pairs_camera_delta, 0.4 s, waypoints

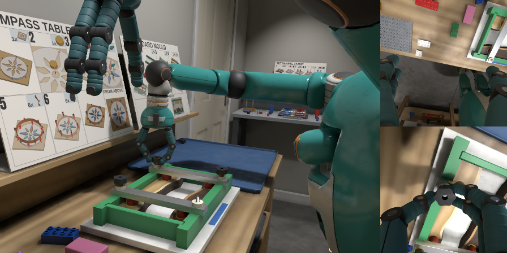R -96 88 872, -5 98 19, 100 4 4, 21, tips 0 -20 145, 12 20 146, -12 18 146. L -94 -61 388, -5 98 19, 20 -18 96, 126, tips 0 75 145, 12 -74 147, -12 -74 147. Base. Camera 1218, 5 -98 -19

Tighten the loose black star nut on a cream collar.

R: position x=-1 y=-1 z=+2 rotation rx=-2.4 ry=+45.7 rz=+8.8 grip=-15 thumb thumb_x=+0 thumb_y=+19 thumb_z=-8 index index_x=+0 index_y=-16 index_z=-6 middle middle_x=+0 middle_y=-16 middle_z=-6 | L: position x=+0 y=+0 z=+0 | base forward=+0 left=+0 turn_left=+0.0
